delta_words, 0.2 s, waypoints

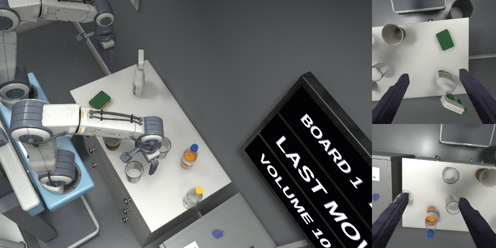R 55 1070 392, 0 100 0, -55 0 84, 80. L -118 1083 799, 0 100 0, -55 0 84, 80. Camera 2326, 16 88 45, 98 -18 0

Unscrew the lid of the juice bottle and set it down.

R right 1 cw 1 L right 1 down 1 near 1 tipaway 0
